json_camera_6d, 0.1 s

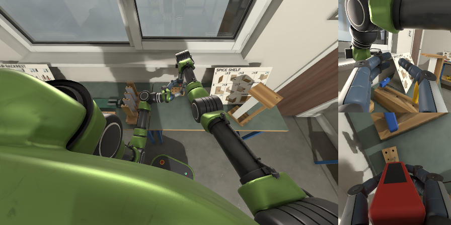R 89 -257 863, 0 48 88, -14 87 -47, 35, tips 0 -24 144, 12 28 146, -12 28 146. L 79 -174 683, 79 -61 5, 58 72 -38, 16, tips 0 17 145, 12 -16 147, -12 -17 147. Base. Camera 831, 0 -47 -88
{"right": {"position": [0.089, -0.257, 0.863], "rotation": [0.990, 0.125, -0.067, -0.142, 0.869, -0.474], "gripper": 0.035, "thumb": [0.000, -0.024, 0.144], "index": [0.012, 0.028, 0.146], "middle": [-0.012, 0.028, 0.146]}, "left": {"position": [0.079, -0.174, 0.683], "rotation": [-0.194, -0.328, -0.925, 0.580, 0.721, -0.378], "gripper": 0.016, "thumb": [0.000, 0.017, 0.145], "index": [0.012, -0.016, 0.147], "middle": [-0.012, -0.017, 0.147]}, "base": [0.000, 0.000, 0.000]}

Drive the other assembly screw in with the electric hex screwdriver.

{"right": {"position": [0.090, -0.263, 0.850], "rotation": [0.990, 0.125, -0.067, -0.142, 0.869, -0.474], "gripper": 0.020, "thumb": [0.000, 0.011, 0.127], "index": [0.012, -0.005, 0.133], "middle": [-0.012, -0.005, 0.133]}, "left": {"position": [0.078, -0.174, 0.682], "rotation": [-0.193, -0.327, -0.925, 0.580, 0.722, -0.376], "gripper": 0.016, "thumb": [0.000, 0.017, 0.146], "index": [0.012, -0.016, 0.147], "middle": [-0.012, -0.017, 0.147]}, "base": [0.000, 0.000, 0.000]}
